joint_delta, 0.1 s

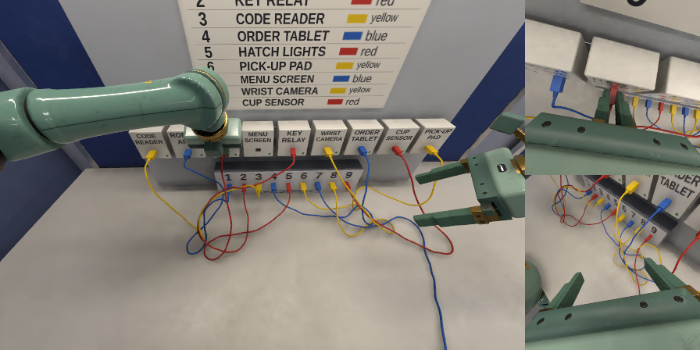R joints -43 79 64 130 132 -79 -5, 392 -324 211, 35 54 -77, 83 -55 -1, 108. L joints 106 25 -91 101 97 -101 107, 577 77 195, 50 0 -87, -2 -100 -1, 11. Torso joints 282. Base. Head -3 44. Camera 172 -5 500, 72 -4 -70, -5 -100 0

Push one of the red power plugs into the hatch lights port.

R500499500501500500500500 L501501500503502499503515 B500500500
